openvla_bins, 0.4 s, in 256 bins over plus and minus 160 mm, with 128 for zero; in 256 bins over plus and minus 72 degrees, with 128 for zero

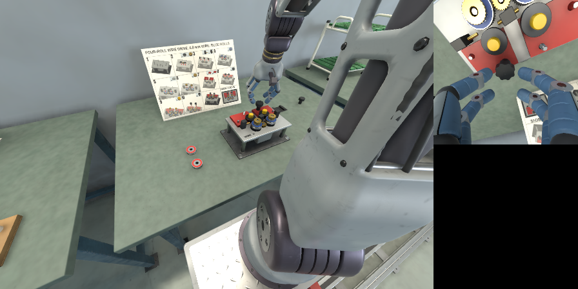R 171 -189 578, 1 53 85, -100 1 0, 36, tips 19 -26 146, 18 26 147, -18 26 146, -18 -26 147. Base. Head -24 48. Camera 443, 0 -67 -74

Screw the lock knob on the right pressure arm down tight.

121 134 130 128 84 80 73 128 128 128 128 128 128 128 128 128 128 128 128 128 128 128 128 128
